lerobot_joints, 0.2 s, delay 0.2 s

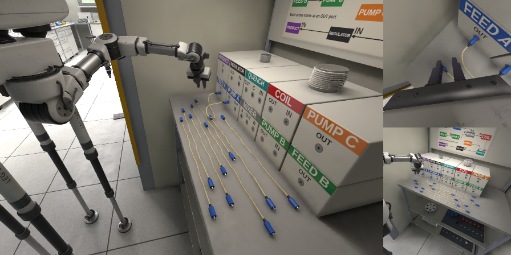R joints -97 108 96 90 -76 -78 -81, 597 549 101, 5 53 -84, 100 -10 0, 24. Torso joints 625. Base. Camera 787 -355 454, -22 80 -56, 97 26 0
{"j1.pos": -96.7, "j2.pos": 108.2, "j3.pos": 95.8, "j4.pos": 90.1, "j5.pos": -76.2, "j6.pos": -77.8, "j7.pos": -80.9, "grip.pos": 21, "t1.pos": 624.5, "forward.pos": 0.0, "left.pos": 0.0, "turn_left.pos": 0.0}

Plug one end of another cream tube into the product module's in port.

{"j1.pos": -91.0, "j2.pos": 107.5, "j3.pos": 100.3, "j4.pos": 85.8, "j5.pos": -77.0, "j6.pos": -89.7, "j7.pos": -105.6, "grip.pos": 21, "t1.pos": 625.6, "forward.pos": 0.2, "left.pos": 0.1, "turn_left.pos": 0.0}
